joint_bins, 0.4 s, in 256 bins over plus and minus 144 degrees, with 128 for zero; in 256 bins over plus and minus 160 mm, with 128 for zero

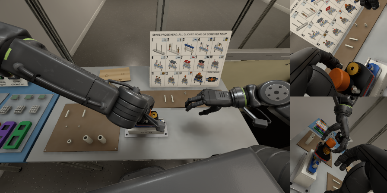R joints 118 120 -121 142 124 -54 -56, 289 -243 165, 16 39 -91, 36 83 42, 48, tips 13 9 104, 20 69 105, 5 70 105, -8 34 56, -18 32 50. L joints 116 10 -109 134 61 -65 101, 325 -70 149, -2 4 -100, -82 57 4, 53, tips 12 -8 104, 20 -70 105, 5 -77 105, -8 -33 53, -18 -32 48. Torso joints 740. Base. Head -13 53. Camera 124 -19 536, 58 -13 -80, -23 -97 0

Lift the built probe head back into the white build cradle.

128 128 128 128 128 128 128 151 128 128 128 128 128 128 128 128 128 128 128 128 128 128 128 129 129 129 128 130 128 127 158 128 128 128 128 128 128 128 129 128 127 128 130 128 128 129 128 128 128 128 128 128
